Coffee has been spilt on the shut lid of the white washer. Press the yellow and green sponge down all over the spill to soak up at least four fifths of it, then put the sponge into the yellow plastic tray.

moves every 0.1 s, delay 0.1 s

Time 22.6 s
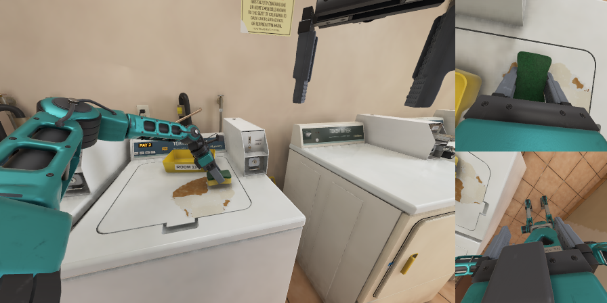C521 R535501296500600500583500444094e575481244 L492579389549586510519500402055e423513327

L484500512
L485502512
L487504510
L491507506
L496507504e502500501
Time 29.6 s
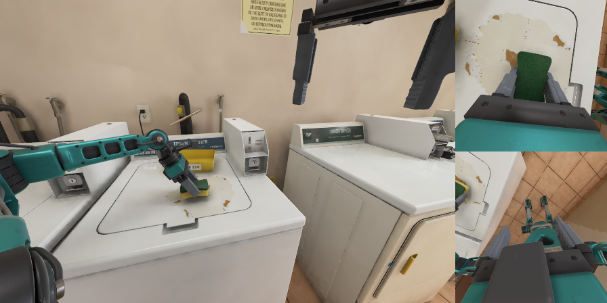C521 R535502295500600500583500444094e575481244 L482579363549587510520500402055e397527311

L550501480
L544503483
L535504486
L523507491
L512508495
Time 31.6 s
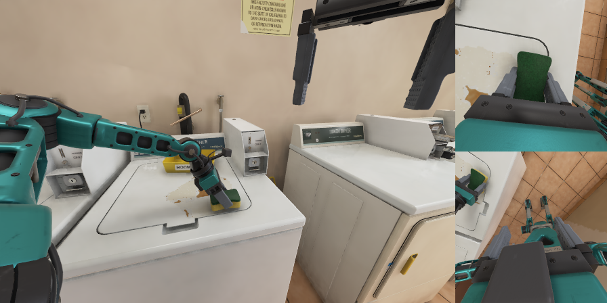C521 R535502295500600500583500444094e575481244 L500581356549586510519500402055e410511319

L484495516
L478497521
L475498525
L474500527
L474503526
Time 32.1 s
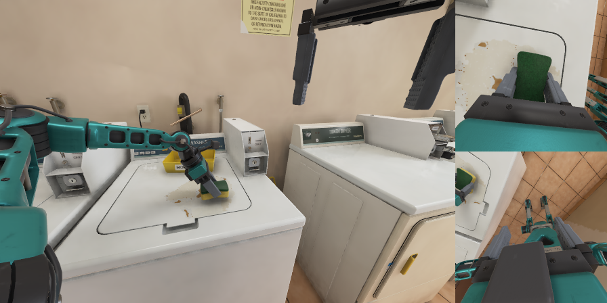C521 R535502296500600500583500444094e575481244 L488580368550586510519500402055e406517317

L477504522
L482504518
L488506512
L494507506
L497507502
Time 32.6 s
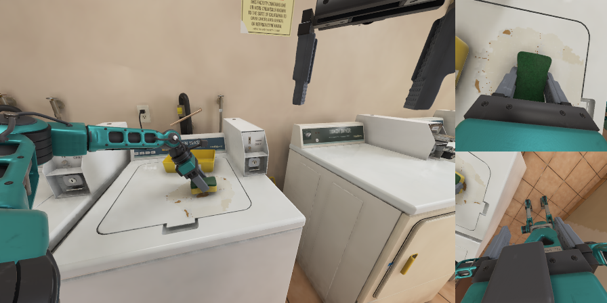C521 R535502296500600500583500444094e575481244 L479583377549586510519500402055e405519317

L499506501
L500505500
L500503500
L500502500
L500502500
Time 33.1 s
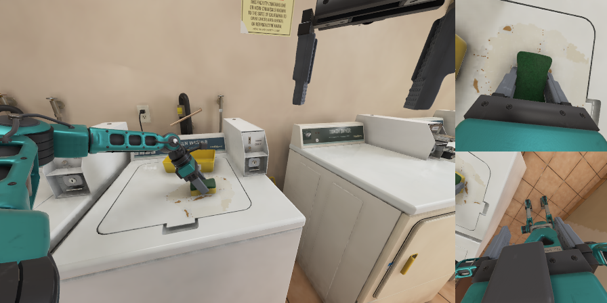C521 R535502295500600500583500444094e575481244 L479585377549586510519500402055e405519318

hold
hold
hold
hold
hold
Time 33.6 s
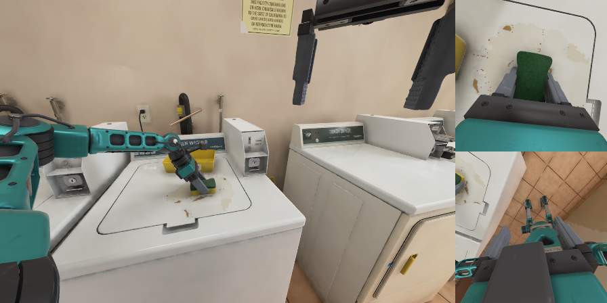C521 R535502296500600500583500444094e575481244 L479585377549586510519500402055e405519318

hold
L500497500
L500494499
L500491498
L500490496
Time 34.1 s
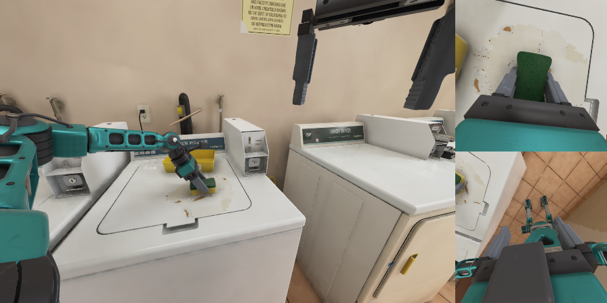C521 R535502296500600500583500444094e575481244 L479583377549586510519500402055e405519317

L501492491e493506495
L501495487
L502497483
L502499480
L501502482
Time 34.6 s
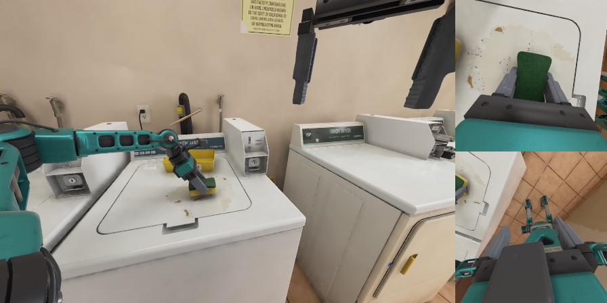C521 R535501295500600500583500444094e575481244 L480580368549586510520500402055e400524313

L501505485
L501507490
L501507495
L500507498
L500506499
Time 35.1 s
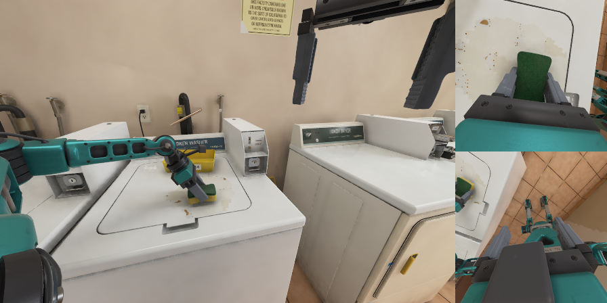C521 R535501296500600500583500444094e575481244 L480583364549586510520500402055e397528311

L500504499
L500503500
hold
hold
hold
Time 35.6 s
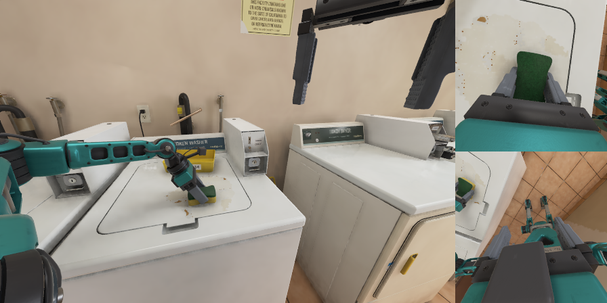C521 R535502296500600500583500444094e575481244 L480584364549586510519500402055e397528311

L500501500
hold
hold
hold
L500497500
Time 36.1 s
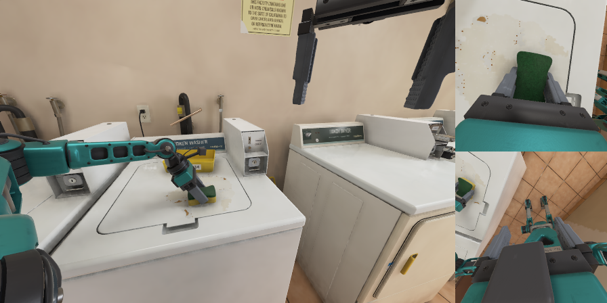C521 R535501296500600500583500444094e575481244 L480585364549586510519500402055e397528311

L500493501
L499488503500499500500
L498483506500497500500
L497480510500494500500
L496479513500492500500
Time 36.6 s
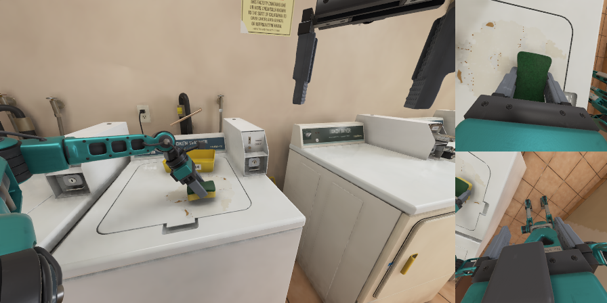C521 R535501296500600500583500444094e575481244 L479577366549586512524500403055e397526311

L495478517500490500500
L494478521500488500500
L492480525500485500500
L491483529500483500500
L489487531501482500500
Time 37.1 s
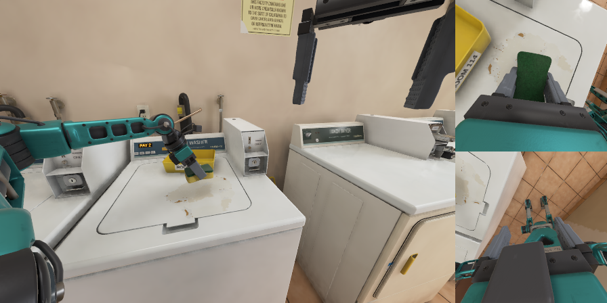C521 R535501296500600500583500444094e575481244 L475565381543586525551500414055e400519313

L488492531501481500500
L487496532500480500500
L488497532500480500500e514488508
L488498531500481500500
L488499531501481500500
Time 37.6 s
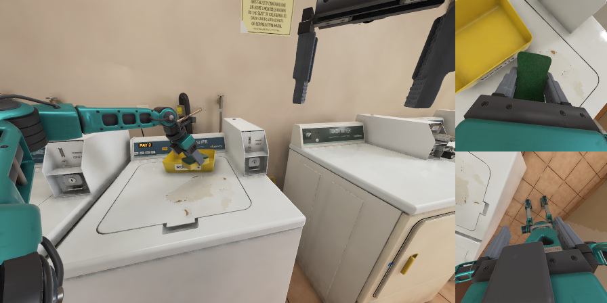C521 R535501296500600500583500444094e575481244 L469563397532587538577500436055e408511316

L487500531501481501500
L487500531500481501500
L487500531500481500500
L487499531501481500500
L488500530501481500500
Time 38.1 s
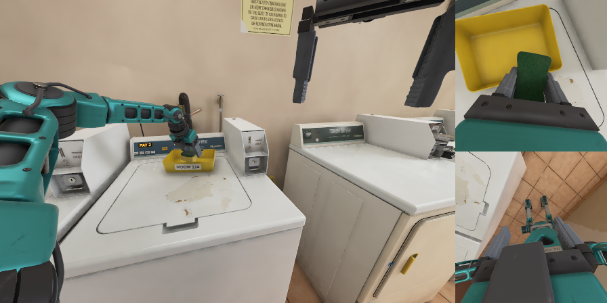C521 R535501296500600500583500444094e575481244 L462563414516587547595500468055e420506323

L488501528500482500500
L489501525500484500500
L490501522501487500500
L492502518501489500500
L494503514500491501500
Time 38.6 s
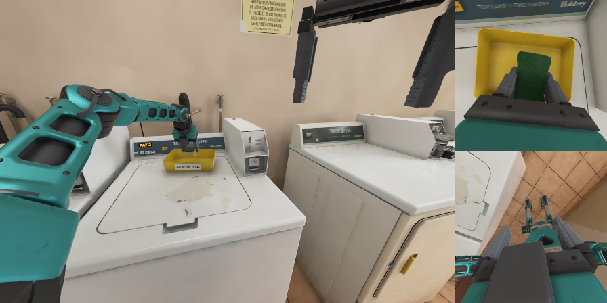C521 R535501295500600500583500444094e575481244 L456564427502586550600500496055e434508330

L497506509500494501500
L498510505501496500500
L498515503
L499520501500500500500
L500522500
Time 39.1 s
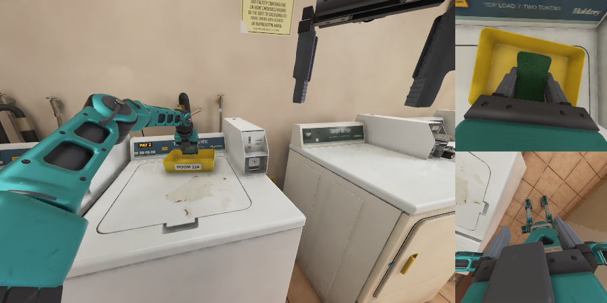C521 R535501296500600500583500444094e575481244 L455572430498586550600500503055e438513332

L500522500
L500519500
L500517500
L500513500
L499510500
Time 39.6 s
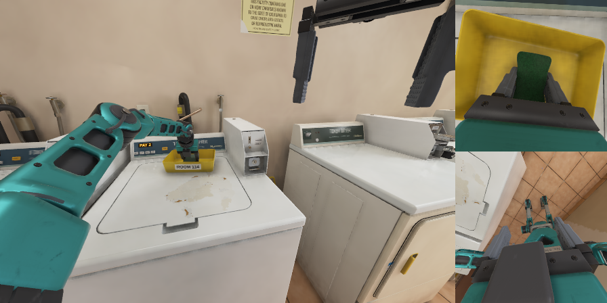C521 R535501296500600500583500444094e575481244 L455581430498586550600500503055e439516333

L499506500
L500503500
L500502500
hold
hold
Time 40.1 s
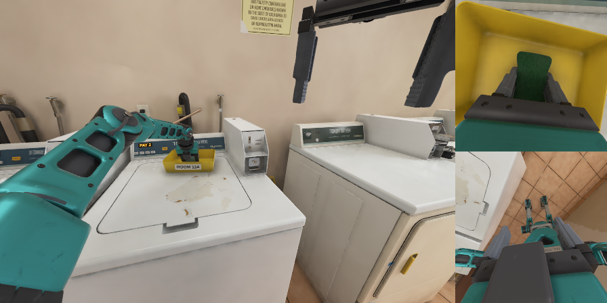C521 R535501296500600500583500444094e575481244 L455583431498586550600500503055e439517334

L500501499
L500502499500500500539
L500502500
hold
hold
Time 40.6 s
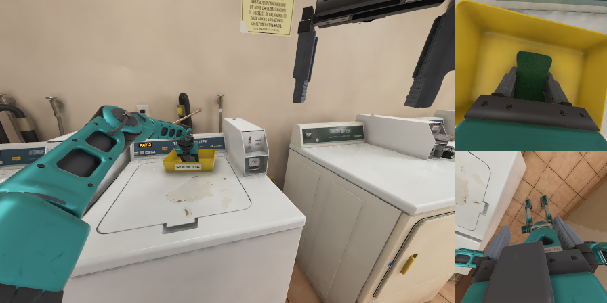C521 R535501296500600500583500444094e575481244 L455583430498586550600500503066e439517334

hold
hold
hold
hold
hold
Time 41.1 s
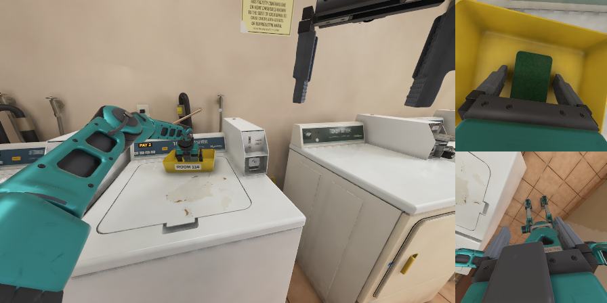C521 R535501296500600500583500444094e575481244 L455583430498586550600500503094e439517334

hold
hold
hold
L500499500
L500496498
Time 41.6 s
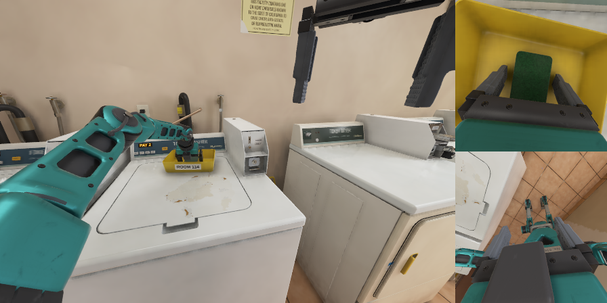C521 R535501296500600500583500444094e575481244 L455583430498586550600500503094e439517334

L500492495
L500486493
L500481490
L500476487
L500472486
